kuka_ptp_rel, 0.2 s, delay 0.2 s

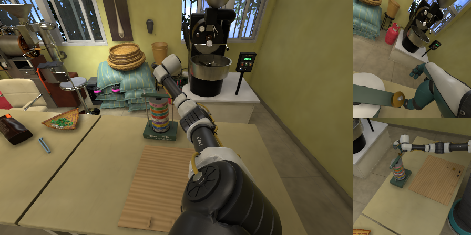R joints 42 57 56 9 -83 50, 397 -780 327, 1 -7 -100, 13 -99 7, 64, tips 12 5 124, 24 84 125, 6 84 125, -10 41 66, -22 39 59. Torso joints 453. Base. Head -62 38. Camera 31 -84 748, 37 -69 -63, -88 -47 0

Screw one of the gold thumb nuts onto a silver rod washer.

PTP_REL {A1 -0.85, A2 0.01, A3 1.55, A4 0.28, A5 -0.95, A6 0.81}
GRIP(64.0)
SET_thumb({thumb_x 1.0, thumb_y 1.6, thumb_z 0.0})
